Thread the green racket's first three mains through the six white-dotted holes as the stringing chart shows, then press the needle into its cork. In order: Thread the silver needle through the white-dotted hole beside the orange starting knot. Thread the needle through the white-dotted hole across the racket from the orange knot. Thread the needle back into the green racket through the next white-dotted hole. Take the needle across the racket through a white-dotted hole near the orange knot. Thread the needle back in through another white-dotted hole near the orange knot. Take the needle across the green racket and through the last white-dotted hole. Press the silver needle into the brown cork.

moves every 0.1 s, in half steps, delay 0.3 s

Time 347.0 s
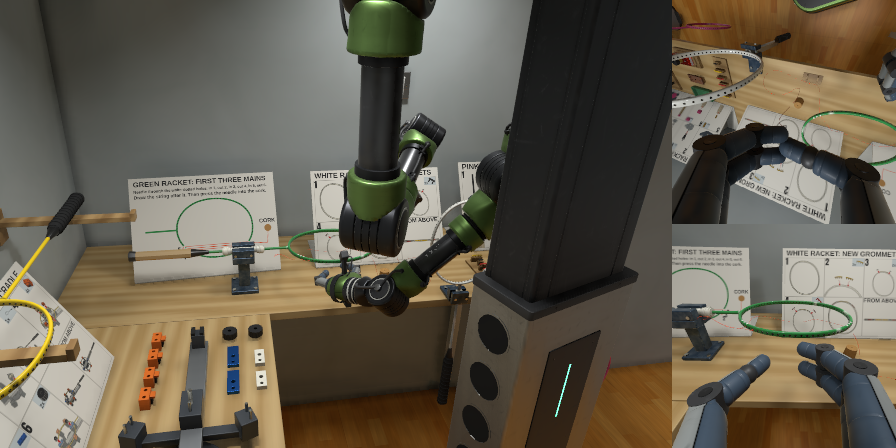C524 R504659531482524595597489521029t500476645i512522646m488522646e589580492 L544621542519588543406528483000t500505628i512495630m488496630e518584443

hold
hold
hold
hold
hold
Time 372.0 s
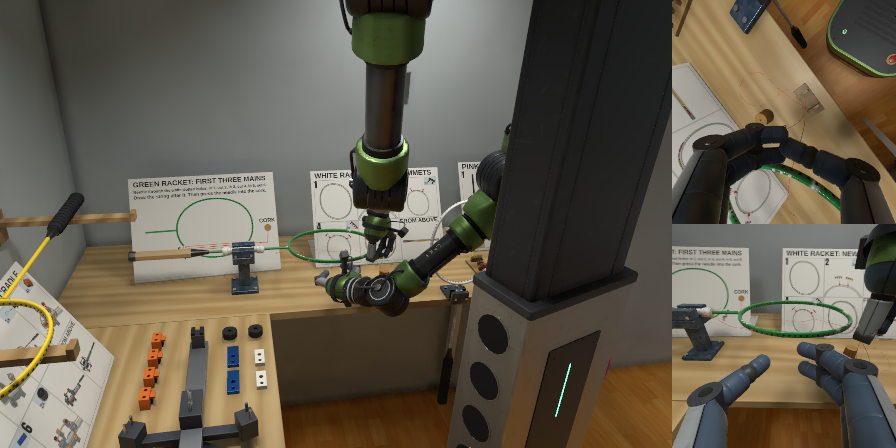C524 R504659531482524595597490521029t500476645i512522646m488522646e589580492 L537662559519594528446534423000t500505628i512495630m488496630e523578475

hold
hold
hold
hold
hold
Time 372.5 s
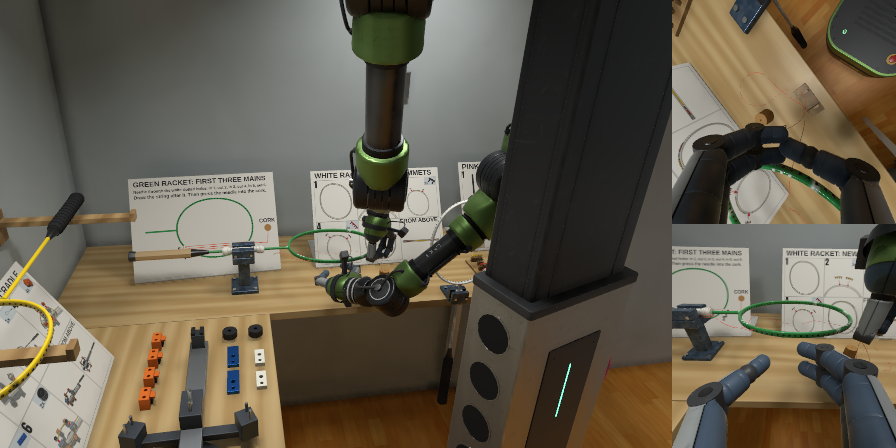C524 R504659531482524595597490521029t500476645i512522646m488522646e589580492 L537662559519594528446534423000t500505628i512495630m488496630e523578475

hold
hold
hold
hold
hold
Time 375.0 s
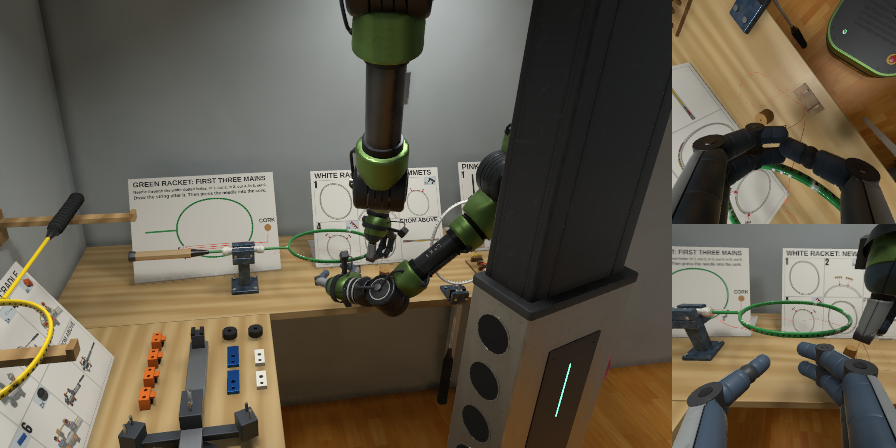C524 R504659531482524595597490521029t500476645i512522646m488522646e589580492 L537662559519594528446534423000t500505628i512495630m488496630e523578475

hold
hold
hold
hold
hold
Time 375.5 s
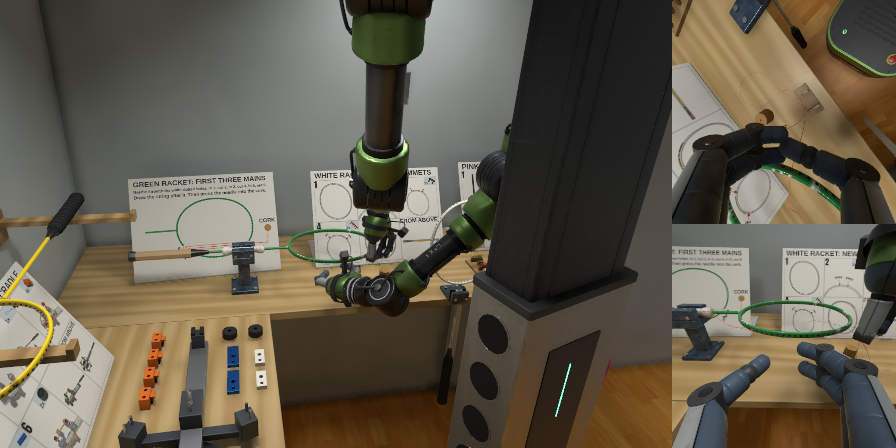C524 R504659531482524595597490521029t500476645i512522646m488522646e589580492 L537662559519594528446534423000t500505628i512495630m488496630e523578475

L499500498
hold
hold
hold
L500500500
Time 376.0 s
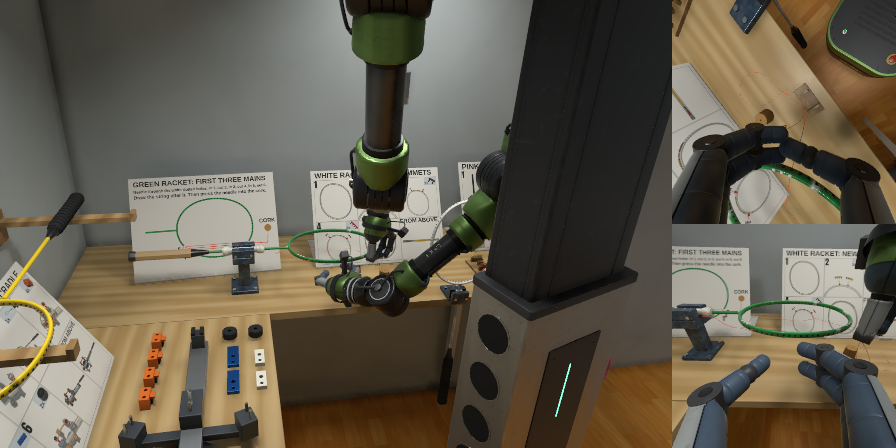C524 R504659531482524595597490521029t500476645i512522646m488522646e589580492 L537662559519594528446534423000t500505628i512495630m488496630e523578475

hold
hold
L499500498
hold
hold
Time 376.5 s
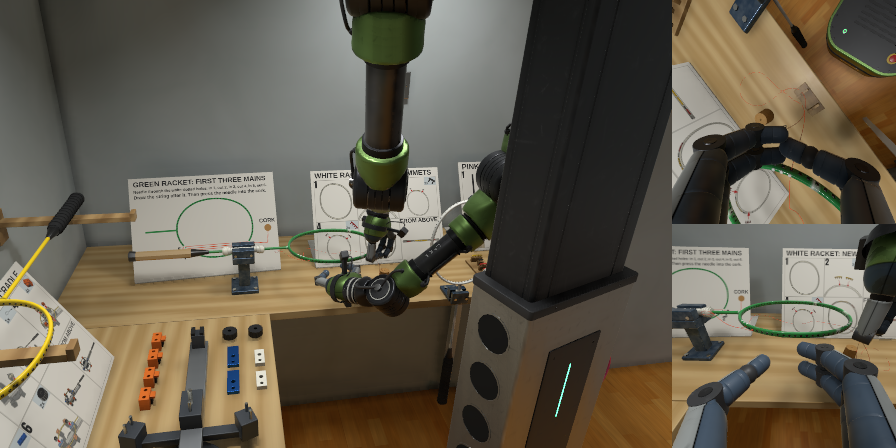C524 R504659531482524595597490521029t500476645i512522646m488522646e589580492 L537662559519594528446534423000t500505628i512495630m488496630e523578475

hold
hold
hold
hold
hold
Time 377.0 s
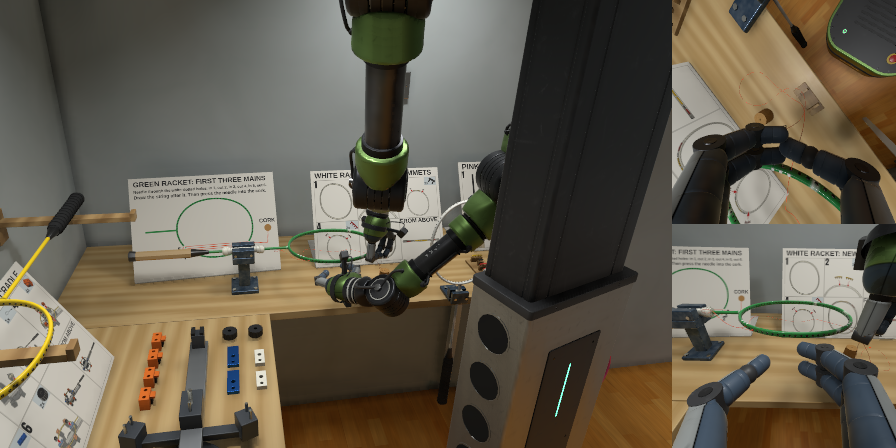C524 R504659531482524595597490521029t500476645i512522646m488522646e589580492 L537662559519594528446534423000t500505628i512495630m488496630e523578475

hold
hold
hold
hold
hold
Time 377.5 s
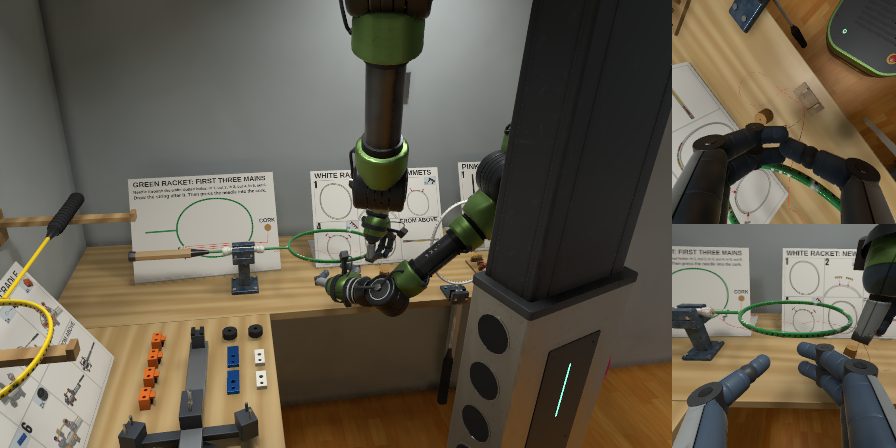C524 R504659531482524595597490521029t500476645i512522646m488522646e589580492 L537662559519594528446534423000t500505628i512495630m488496630e523578475

hold
hold
hold
L500498500
hold
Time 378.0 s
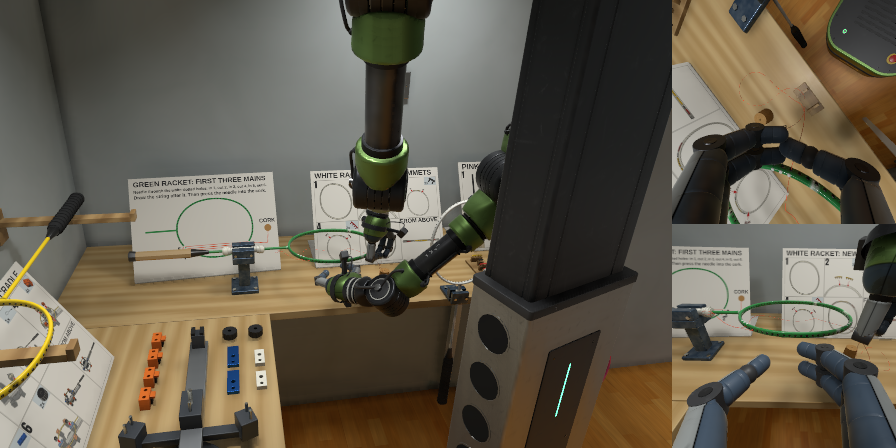C524 R504659531482524595597490521029t500476645i512522646m488522646e589580492 L537662559519594528446534423000t500505628i512495630m488496630e523578475

L498498501
L498498501
L496498501
L496500501
L496500501
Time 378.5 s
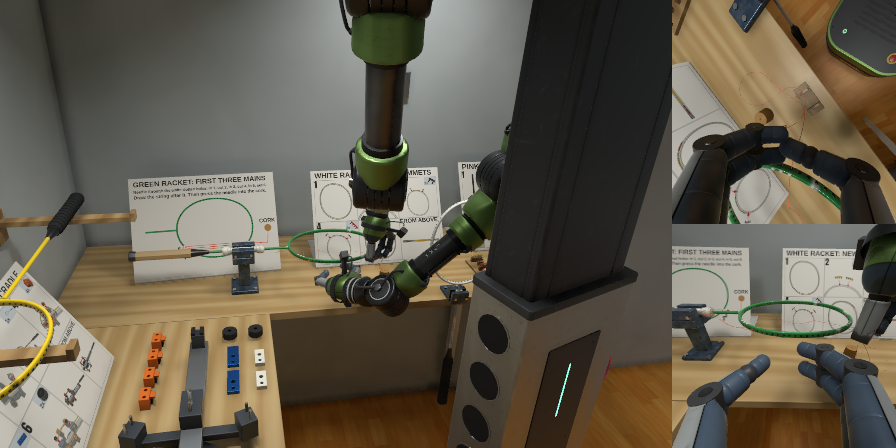C524 R504659531482524595597490521029t500476645i512522646m488522646e589580492 L536662559519594528446534423000t500505628i512495630m488496630e523578476

L496500501
L496498501
L496498501
L496498501
L496498501
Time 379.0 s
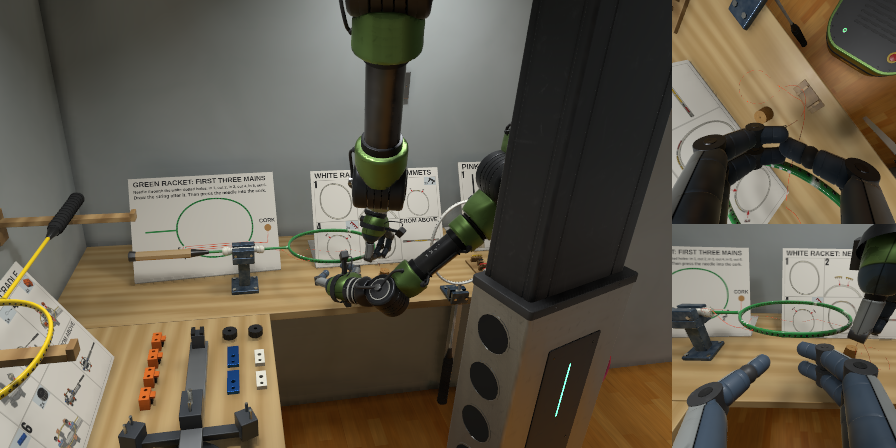C524 R504659531482524595597490521029t500476645i512522646m488522646e589580492 L536662560519594528446534423000t500505628i512495630m488496630e523578476

L497500503
L497500503
L497500503
hold
hold
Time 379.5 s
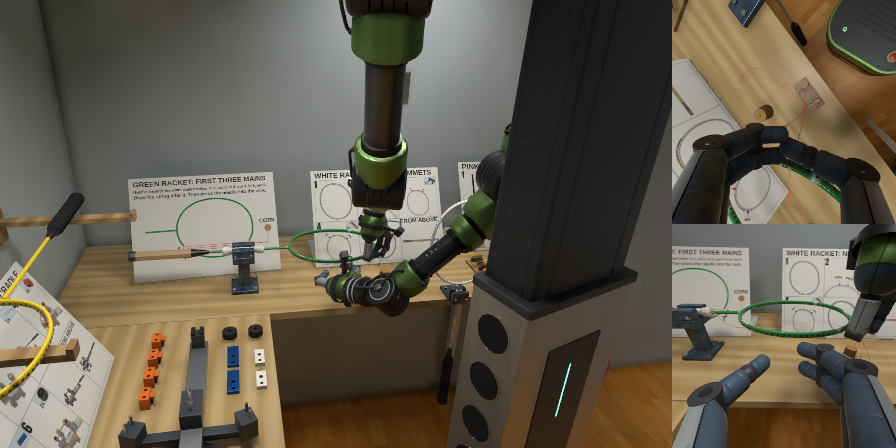C524 R504659531482524595597490521029t500476645i512522646m488522646e589580492 L535662561519594528446534423000t500505628i512495630m488496630e522578476

hold
hold
hold
hold
hold
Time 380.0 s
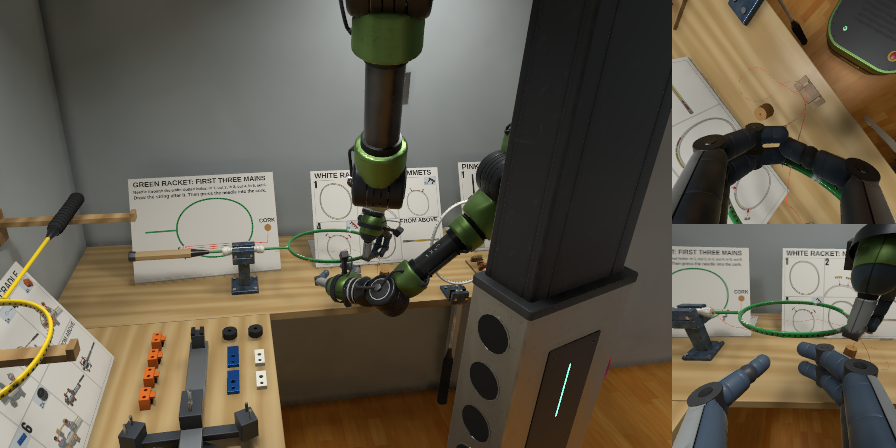C524 R504659531482524595597490521029t500476645i512522646m488522646e589580492 L534662561519594528446534423000t500504628i512495630m488496630e522578477

hold
hold
hold
hold
hold
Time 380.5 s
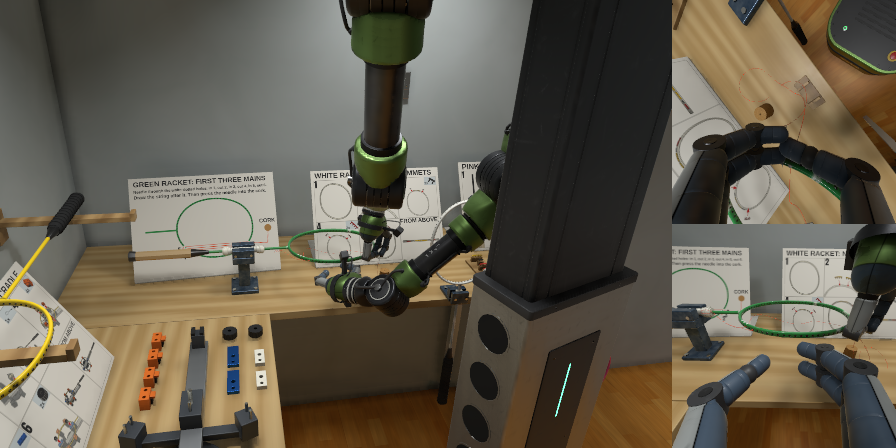C524 R504659531482524595597490521029t500476645i512522646m488522646e589580492 L534662561519594528446534423000t500504628i512495630m488496630e522578477

hold
hold
hold
hold
hold
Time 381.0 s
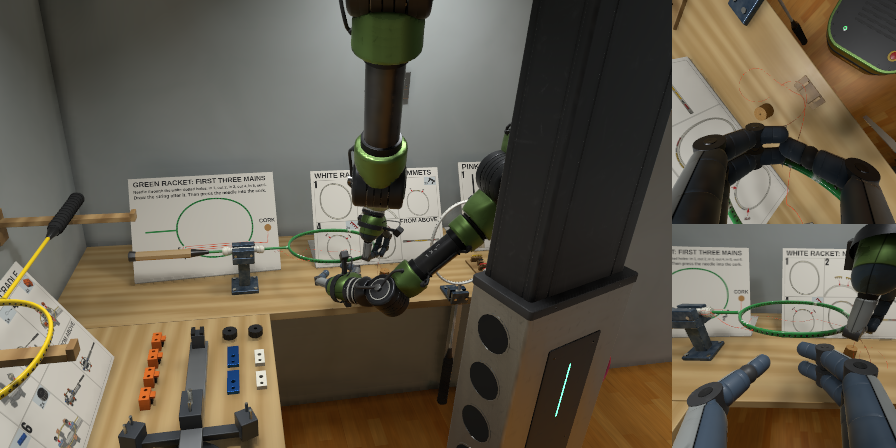C524 R504659531482524595597490521029t500476645i512522646m488522646e589580492 L534662561519594528446534423000t500504628i512495630m488496630e522578477

hold
hold
hold
hold
hold
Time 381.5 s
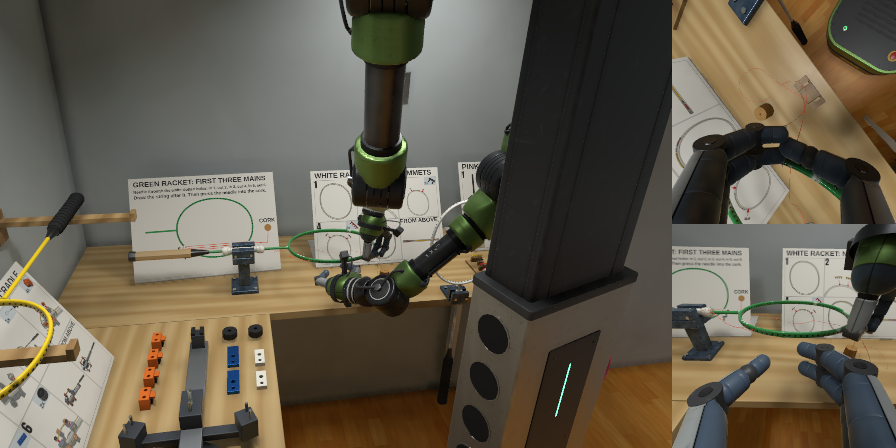C524 R504659531482524595597490521029t500476645i512522646m488522646e589580492 L534662561519594528446534423000t500504628i512495630m488496630e522578477

hold
hold
hold
hold
hold
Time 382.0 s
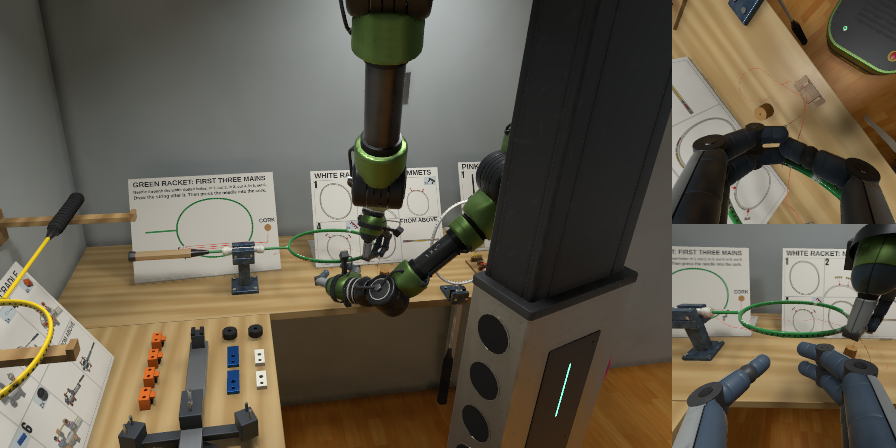C524 R504659531482524595597490521029t500476645i512522646m488522646e589580492 L534662561519594528446534423000t500504628i512495630m488496630e522578477

hold
hold
hold
hold
hold
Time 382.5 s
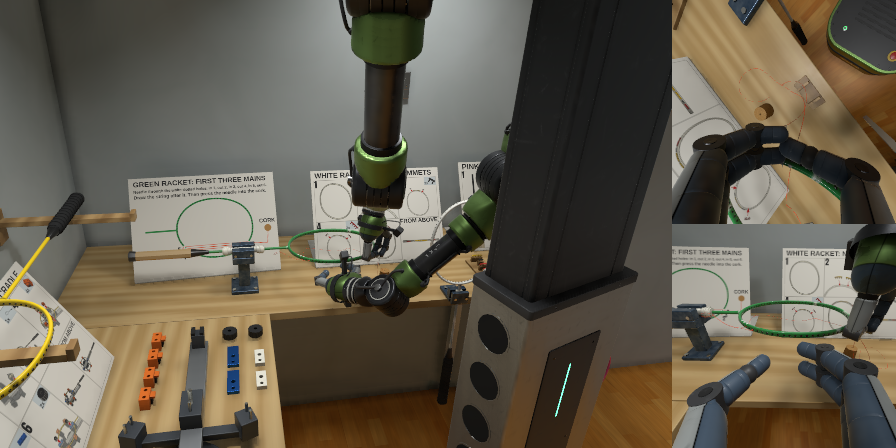C524 R504659531482524595597490521029t500476645i512522646m488522646e589580492 L534662561519594528446534423000t500504628i512495630m488496630e522578477

hold
hold
hold
hold
hold
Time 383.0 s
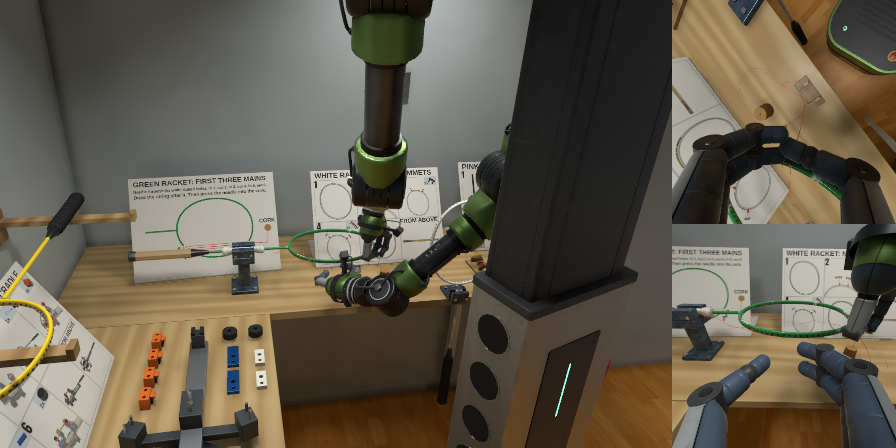C524 R504659531482524595597490521029t500476645i512522646m488522646e589580492 L534662561519594528446534423000t500504628i512495630m488496630e522578477

hold
hold
hold
hold
hold
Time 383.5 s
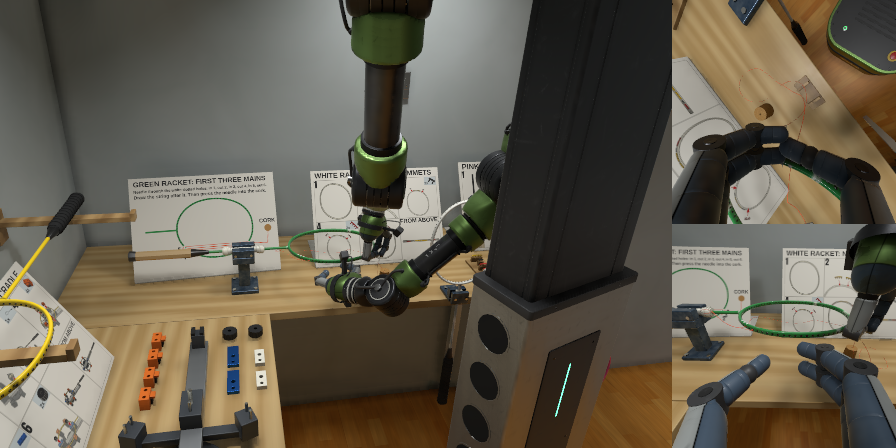C524 R504659531482524595597490521029t500476645i512522646m488522646e589580492 L534662561519594528446534423000t500504628i512495630m488496630e522578477

hold
hold
hold
hold
hold
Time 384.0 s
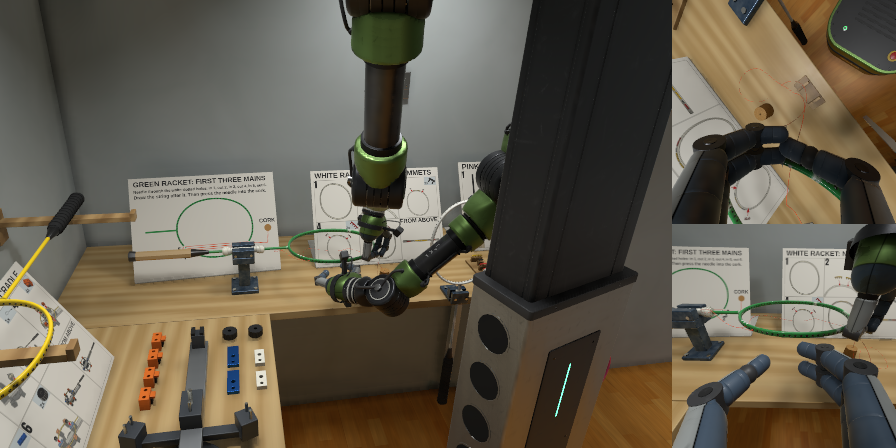C524 R504659531482524595597490521029t500476645i512522646m488522646e589580492 L534662561519594528446534423000t500504628i512495630m488496630e522578477

hold
hold
hold
hold
hold
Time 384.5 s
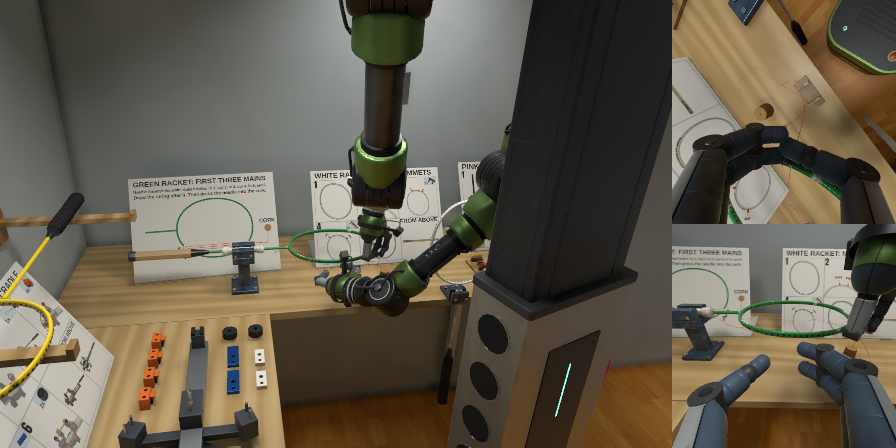C524 R504659531482524595597490521029t500476645i512522646m488522646e589580492 L534662561519594528446534423000t500504628i512495630m488496630e522578477

hold
hold
hold
Lt500500499i500501499m500501499
Lt500503501i500498500m500498500
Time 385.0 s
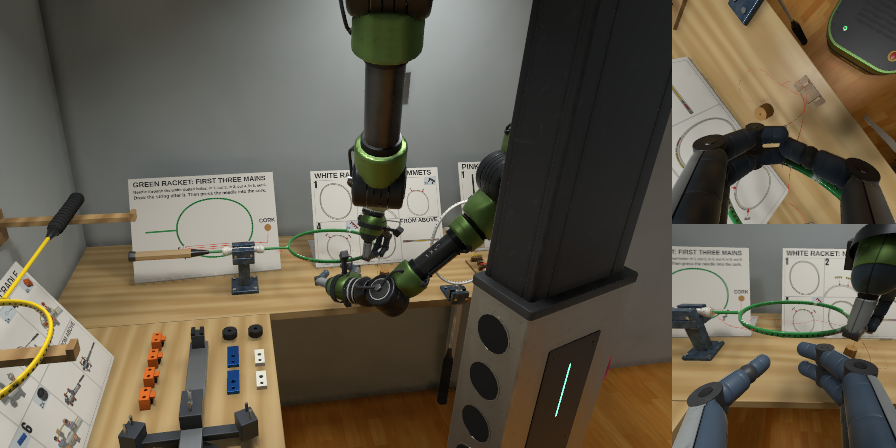C524 R504659531482524595597490521029t500476645i512522646m488522646e589580492 L534662561519594528446534423000t500504628i512495630m488496630e522578477

Lt500506501i500495500m500495500
Lt500506502i500494501m500494501
Lt500504501i500495501
Lt500502500
Li500499500m500499500
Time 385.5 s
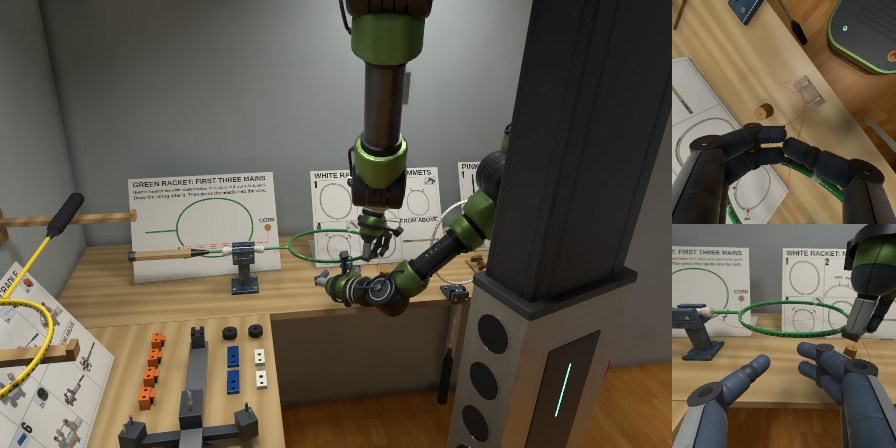C524 R504659531482524595597490521029t500476645i512522646m488522646e589580492 L534662561519594528446534423000t500508629i512493630m488493630e522578477

hold
L501496498
L501492498
L503488497
L503484497
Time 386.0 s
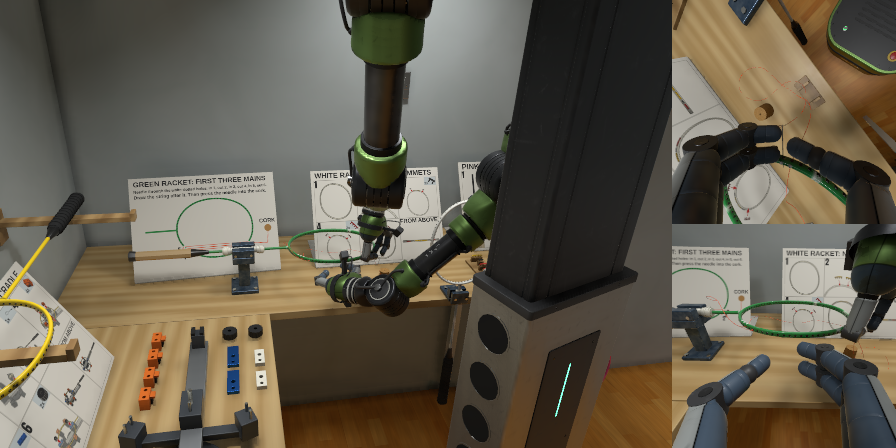C524 R504659531482524595597490521029t500476645i512522646m488522646e589580492 L534662561519594528446534423005t500511629i512489631m488490631e522578477

L505482497
L505480497
L505478495
L505476495
L505480495
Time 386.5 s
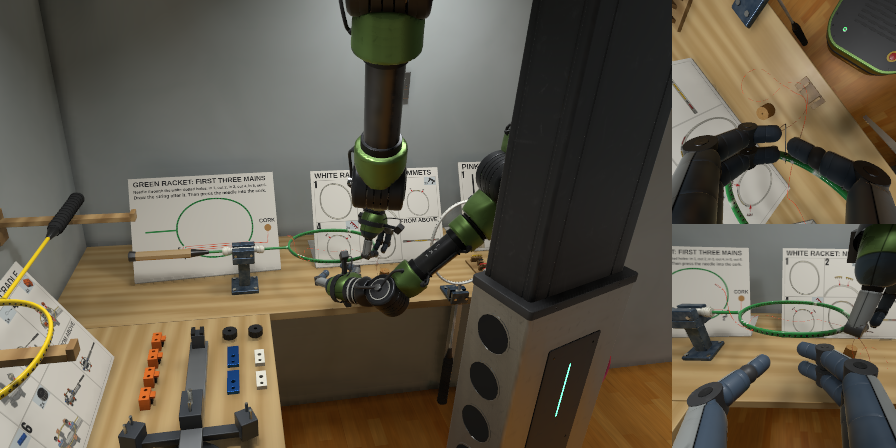C524 R504659531482524595597490521029t500476645i512522646m488522646e589580492 L535660561519594528446534423005t500511629i512489631m488490631e522578476

hold
hold
hold
hold
hold
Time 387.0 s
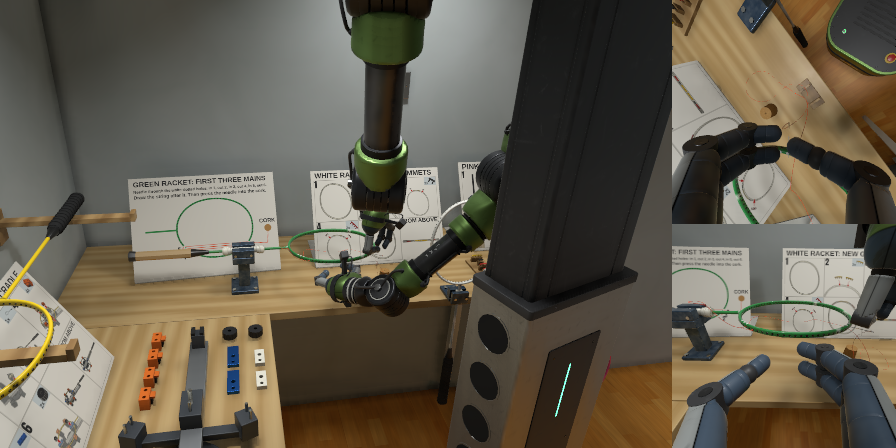C524 R504659531482524595597490521029t500476645i512522646m488522646e589580492 L535656560519594528446534423005t500511629i512489631m488489631e522579474

hold
hold
hold
hold
hold
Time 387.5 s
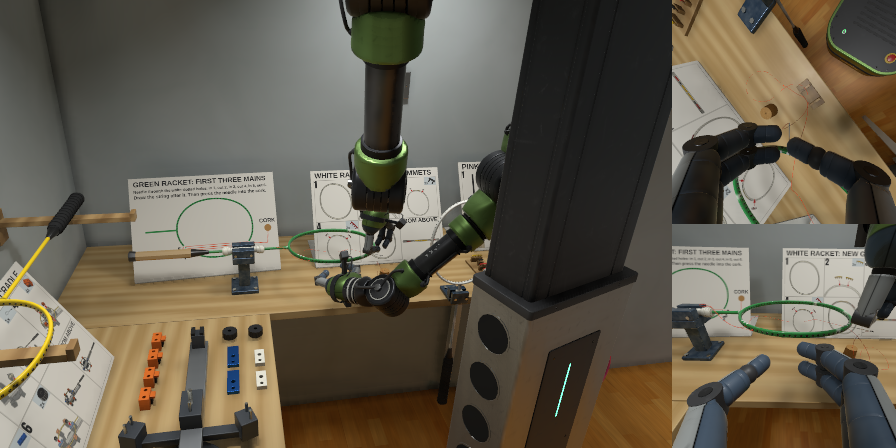C524 R504659531482524595597490521029t500476645i512522646m488522646e589580492 L535656560519594528446534423005t500511629i512489631m488489631e522579474

hold
hold
hold
hold
hold
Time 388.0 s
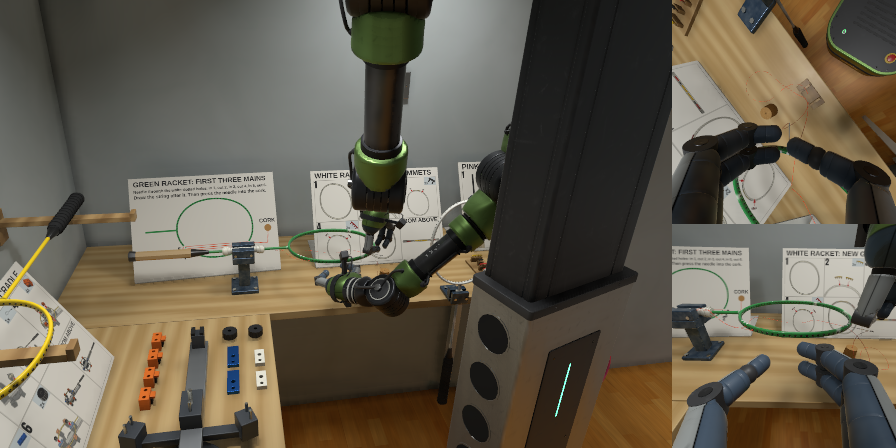C524 R504659531482524595597490521029t500476645i512522646m488522646e589580492 L535656560519594528446534423005t500511629i512489631m488489631e522579474

L507502496
L513506493497500503500
L518510489
L519510487495498503500
L523512484495498503500
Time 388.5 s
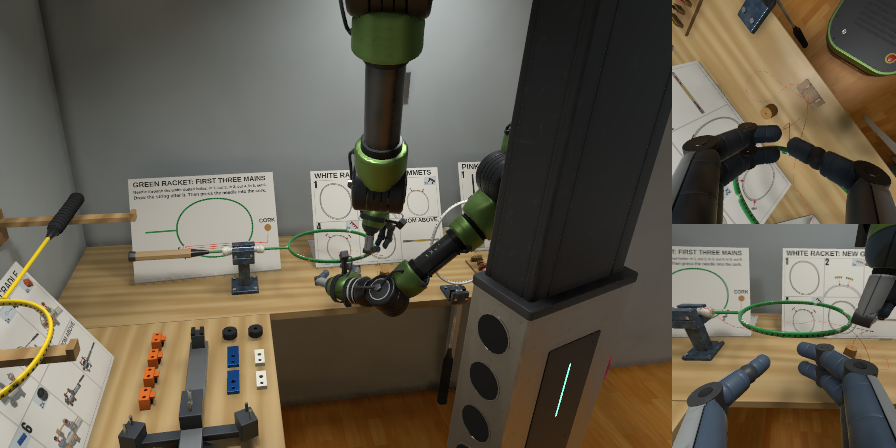C524 R504659531482524595597490521029t500476645i512522646m488522646e589580492 L536656560519594528446534423005t500511629i512489631m488489631e522579474

L523514484493498504500
L524516481493500504500
L522518482493500504500
L517520479493500504500
L510518477495498503500
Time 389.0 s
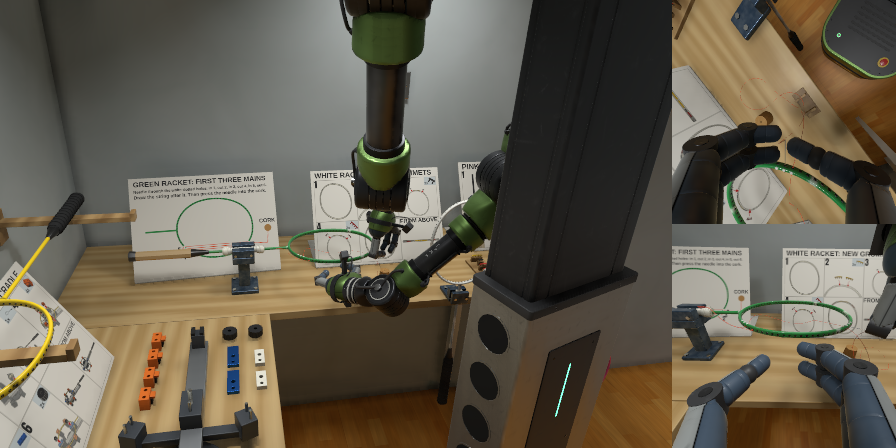C524 R504659531482524595597490521029t500476645i512522646m488522646e589580492 L539659558516596525446529421005t500511629i512489631m488489631e524578475

L502518477
L498516478
L498516484498500501500
L499514490
L501510496
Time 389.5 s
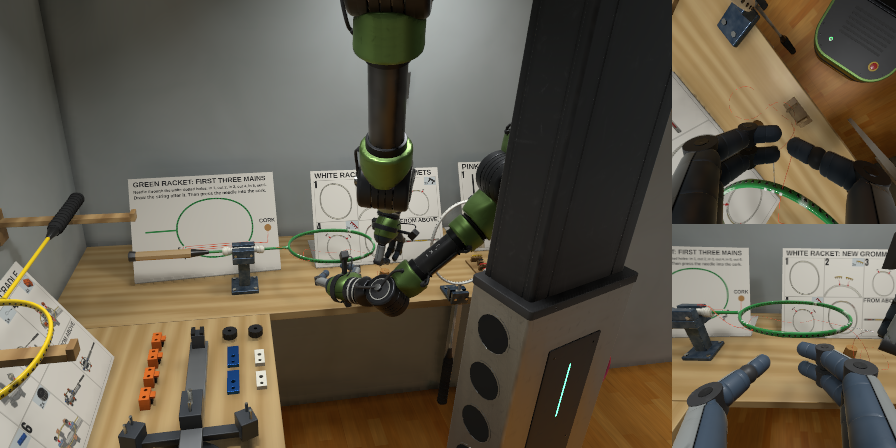C524 R504659531482524595597490521029t500476645i512522646m488522646e589580492 L542663554514597521446525420005t500511629i512489631m488489631e525578476

hold
hold
hold
hold
hold
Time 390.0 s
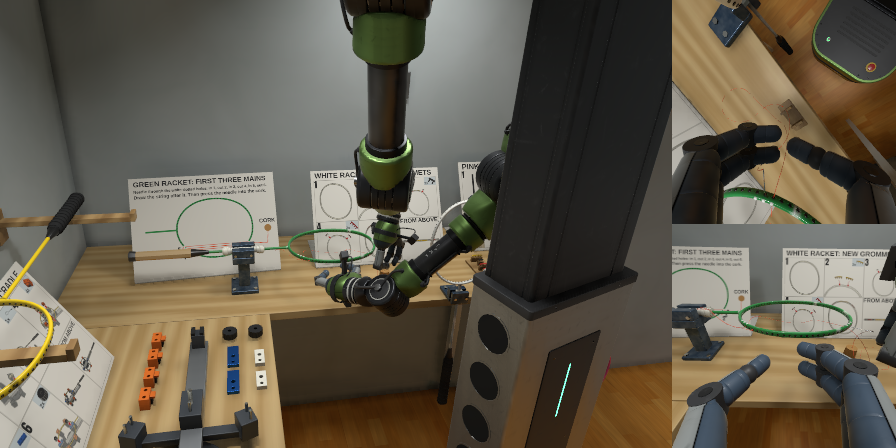C524 R504659531482524595597490521029t500476645i512522646m488522646e589580492 L541665552514597520446524420005t500511629i512489631m488489631e525578475

hold
hold
hold
hold
hold
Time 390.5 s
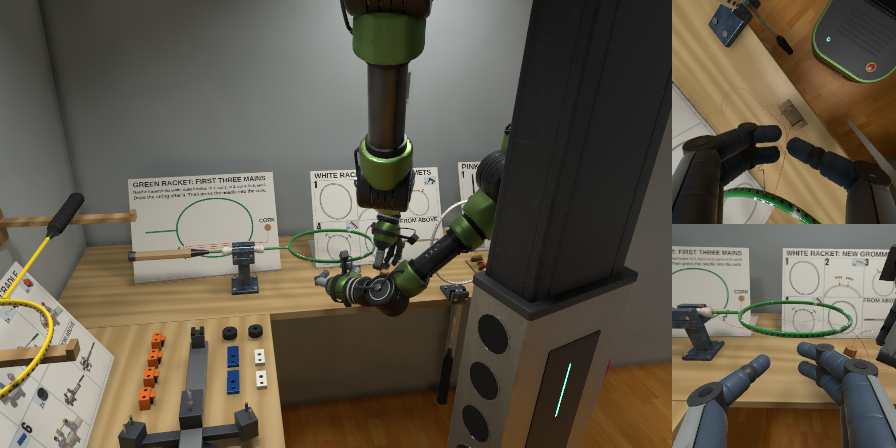C524 R504659531482524595597490521029t500476645i512522646m488522646e589580492 L542665552514597520446524420005t500511629i512489631m488489631e525578475

hold
hold
hold
hold
hold
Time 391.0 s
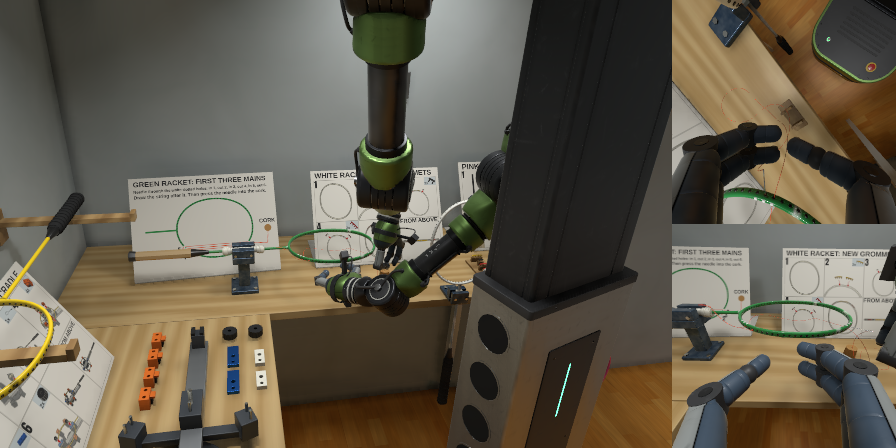C524 R504659531482524595597490521029t500476645i512522646m488522646e589580492 L542665552514597520446524420005t500511629i512489631m488489631e525578475

hold
hold
hold
hold
hold
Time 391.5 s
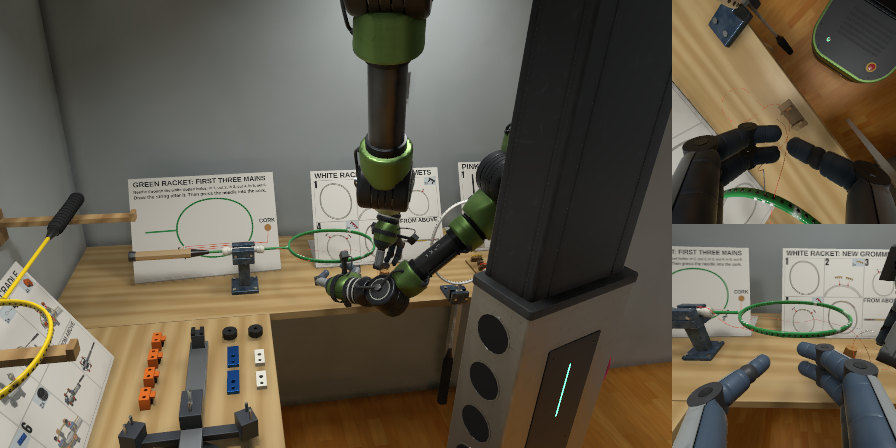C524 R504659531482524595597490521029t500476645i512522646m488522646e589580492 L542665552514597520446524420005t500511629i512489631m488489631e525578475

hold
hold
hold
hold
hold
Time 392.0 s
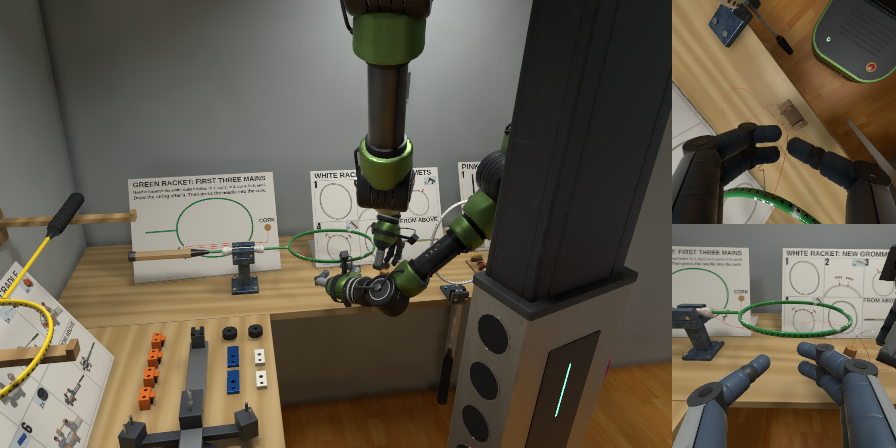C524 R504659531482524595597490521029t500476645i512522646m488522646e589580492 L542665552514597520446524420005t500511629i512489631m488489631e525578475

hold
hold
hold
hold
hold
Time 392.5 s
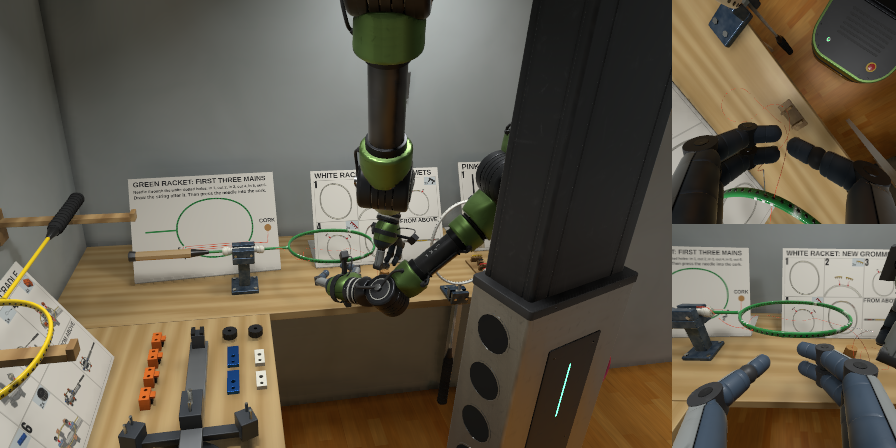C524 R504659531482524595597490521029t500476645i512522646m488522646e589580492 L542665552514597520446524420005t500511629i512489631m488489631e525578475

hold
hold
hold
L500498500
L501494504
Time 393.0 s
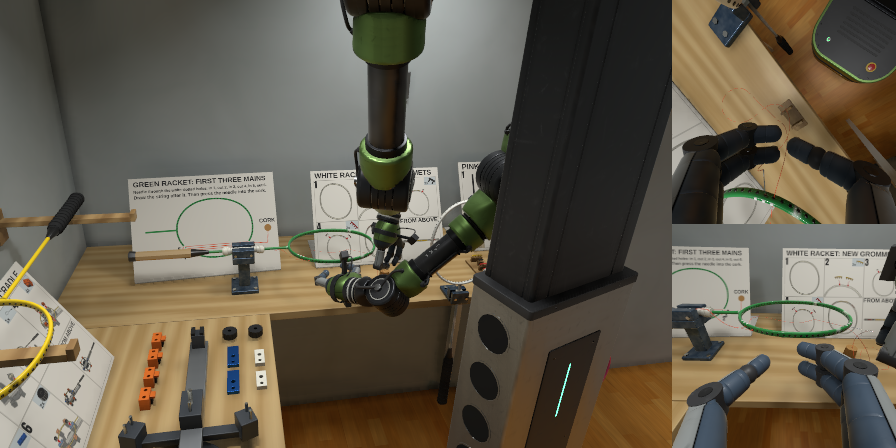C524 R504659531482524595597490521029t500476645i512522646m488522646e589580492 L542665552514597520446524420005t500511629i512489631m488489631e525578475

L500492506
L500494506
L497496505
L497498503
L495500503
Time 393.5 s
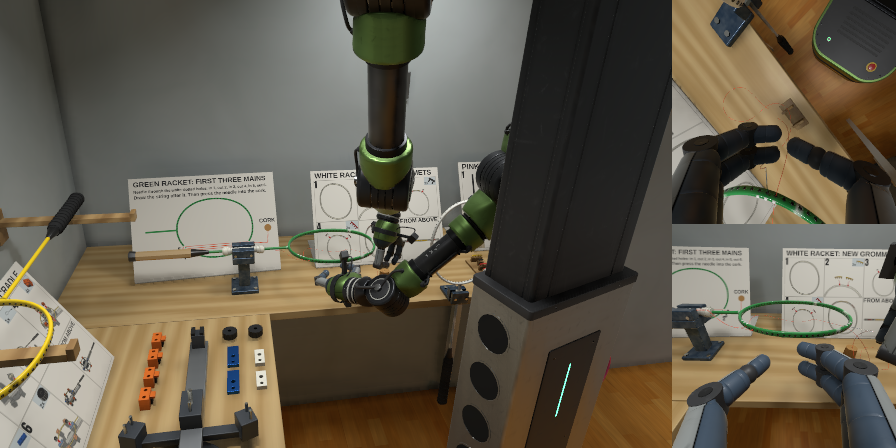C524 R504659531482524595597490521029t500476645i512522646m488522646e589580492 L541664553514597520446524420005t500511629i512489631m488489631e525578476

L493500504
L493500504
L491500504
L489500505
L487500505
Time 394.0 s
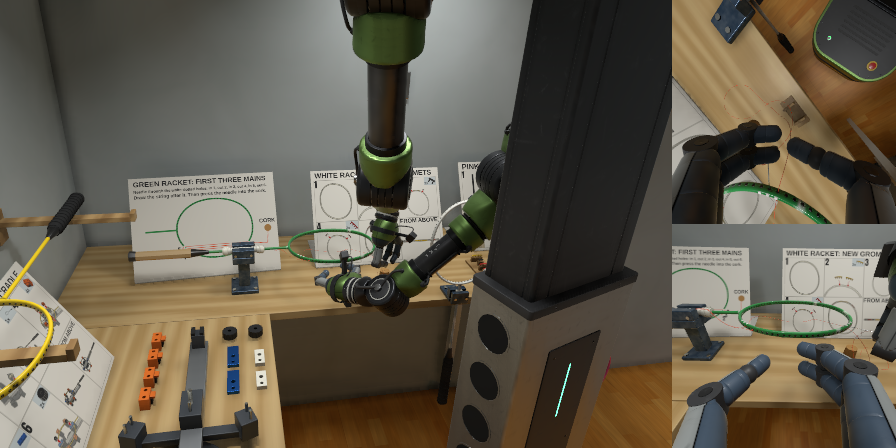C524 R504659531482524595597490521029t500476645i512522646m488522646e589580492 L541664554514597520446524420005t500511629i512489631m488489631e525577477

L487500505
L487500505
L489500507
L489498505
L489498505
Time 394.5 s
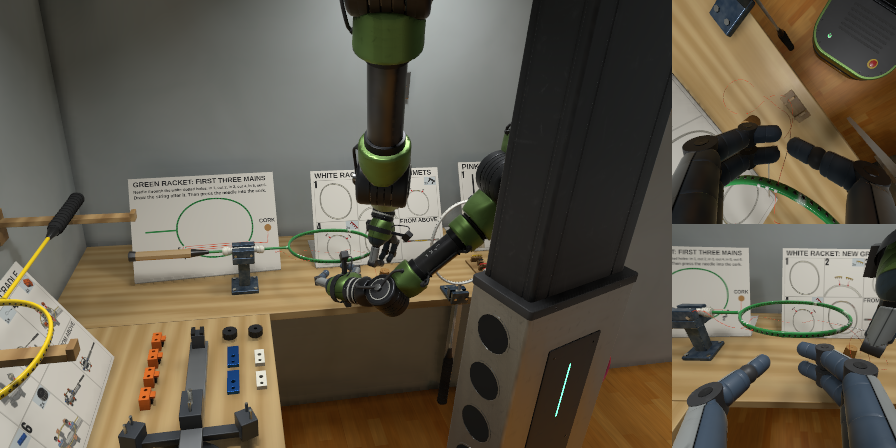C524 R504659531482524595597490521029t500476645i512522646m488522646e589580492 L538665555514597520446524420005t500511629i512489631m488489631e525577478

L489498505
L489500505
L489500505
L489498505
L491498504
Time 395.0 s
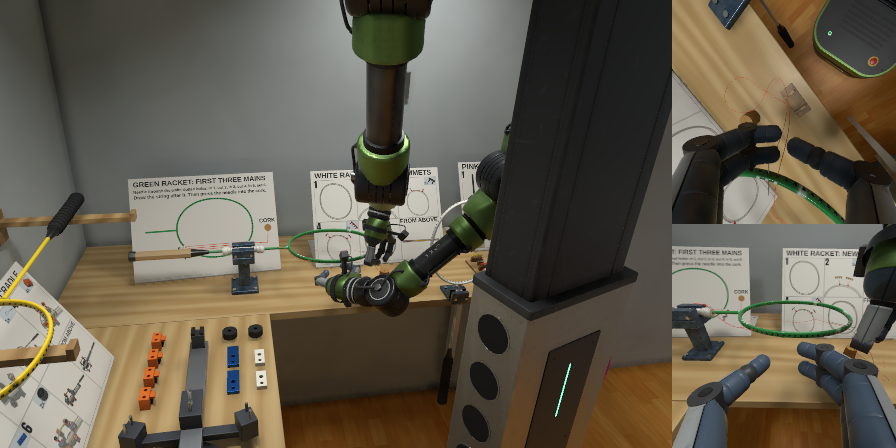C524 R504659531482524595597490521029t500476645i512522646m488522646e589580492 L536665557514597520446524420005t500511629i512489631m488489631e524577479

L493500504
L493500504
L495498503
L494498502
L496498501
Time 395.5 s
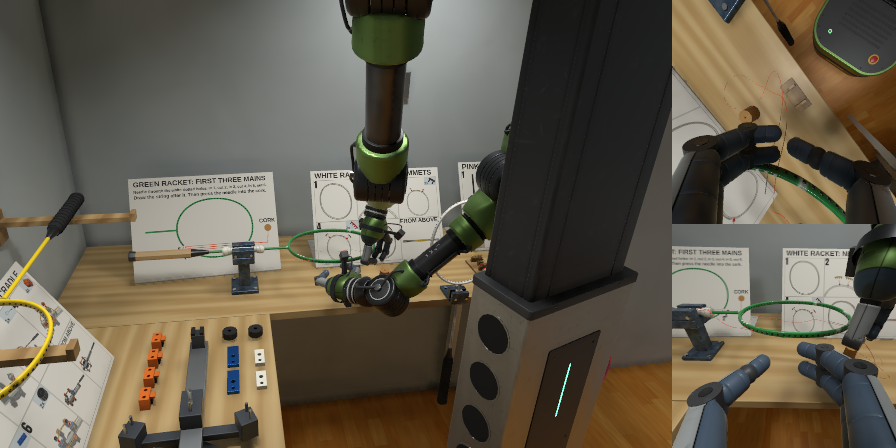C524 R504659531482524595597490521029t500476645i512522646m488522646e589580492 L534665558514597520446524420005t500511629i512489631m488489631e523576480

hold
hold
hold
hold
hold
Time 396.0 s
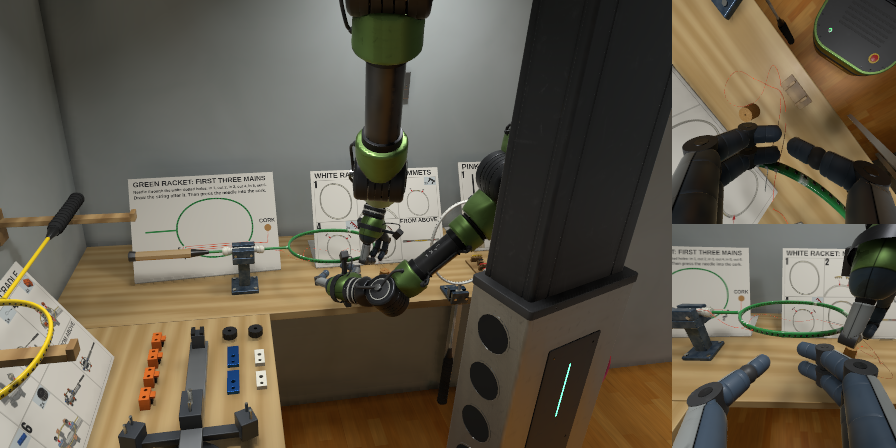C524 R504659531482524595597490521029t500476645i512522646m488522646e589580492 L533665558514597520446524420005t500511629i512489631m488489631e523576481

hold
hold
hold
hold
hold
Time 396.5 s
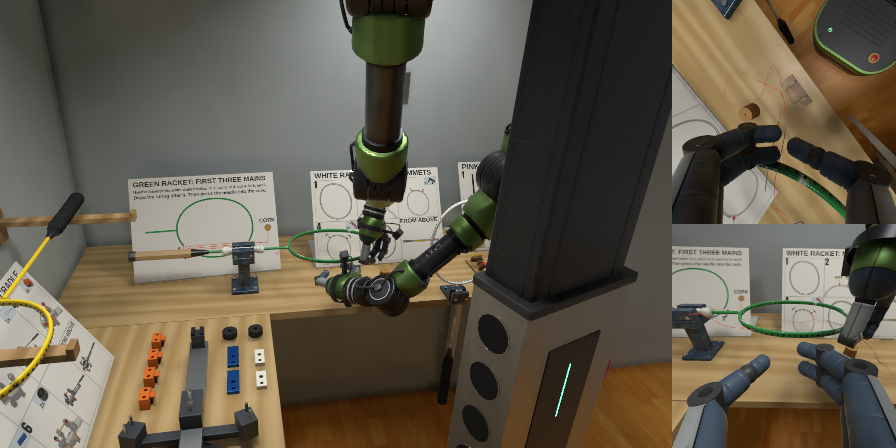C524 R504659531482524595597490521029t500476645i512522646m488522646e589580492 L533665558514597520446524420005t500511629i512489631m488489631e523576481

hold
hold
hold
L501498498t500501500m500499500
L503494495t500504500i500497500m500496500
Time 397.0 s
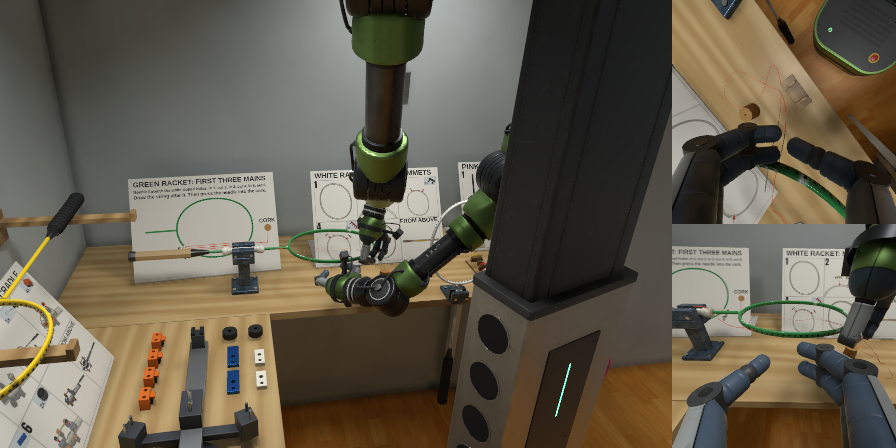C524 R504659531482524595597490521029t500476645i512522646m488522646e589580492 L533665558514597520446524420005t500511629i512489631m488489631e523576481

L506488492m500495500
L506478492
L505470497m500499500
L492468508499500498500
L479470522497502497500m500501500
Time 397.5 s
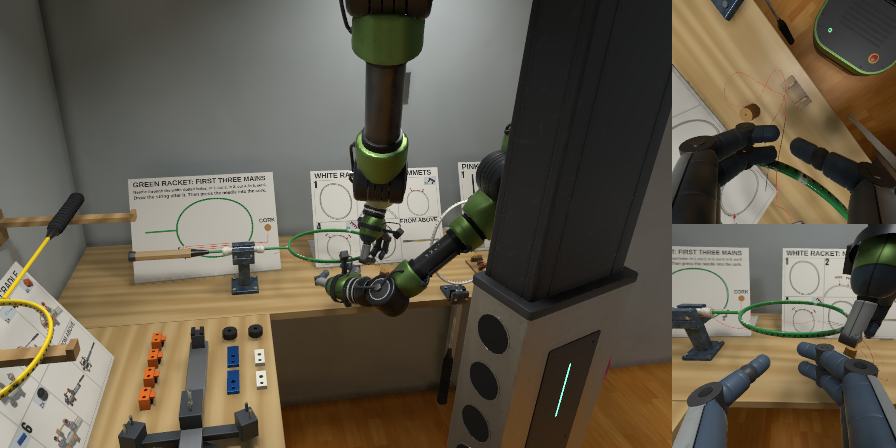C524 R504659531482524595597490521029t500476645i512522646m488522646e589580492 L533664558514597520446524420011t500515629i512487631m488486631e523576480

L467478531497502495500
L460484537497502495500
L458490538497502495500
L461492539497502495500
L474504527
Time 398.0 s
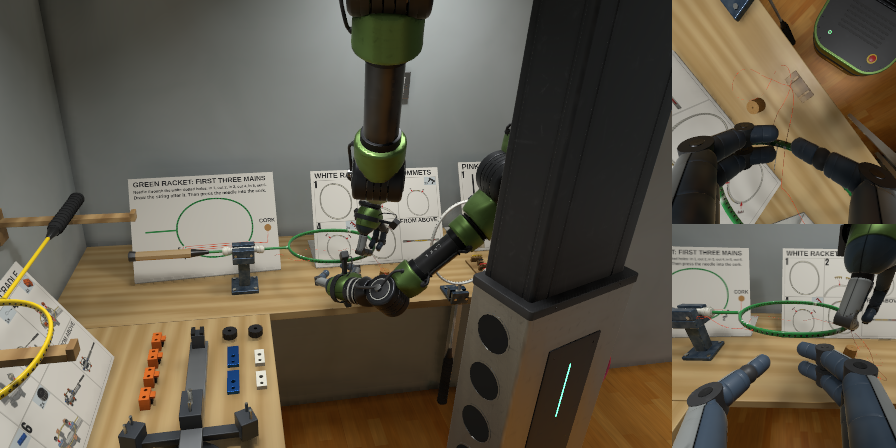C524 R504659531482524595597490521029t500476645i512522646m488522646e589580492 L530659561516597519446525420012t500515629i512486631m488486631e522576481

L488512518497500497500
L498514507
hold
L502502499
hold
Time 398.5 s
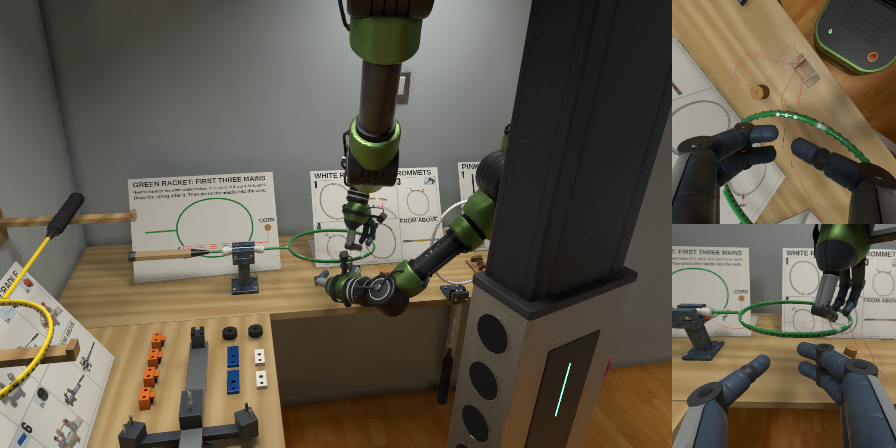C524 R504659531482524595597490521029t500476645i512522646m488522646e589580492 L524659567519597517446524420012t500515629i512486631m488486631e520571490

hold
hold
hold
hold
hold
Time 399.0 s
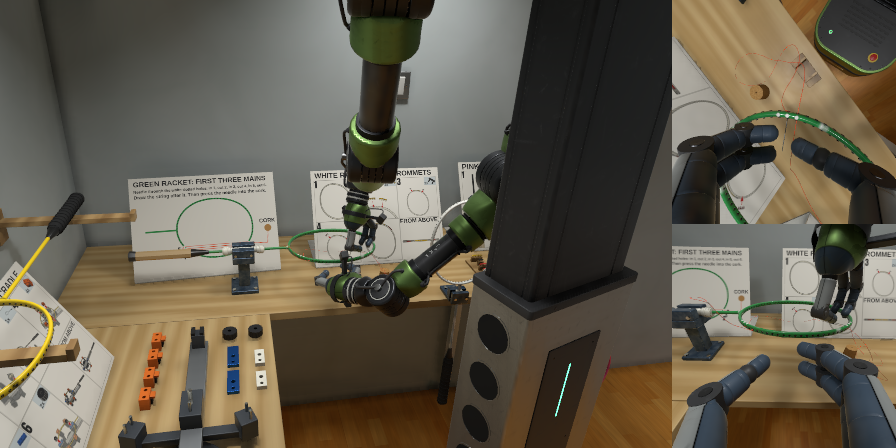C524 R504659531482524595597490521029t500476645i512522646m488522646e589580492 L524660567519597516446524419012t500515629i512486631m488486631e520570492

hold
hold
hold
hold
hold
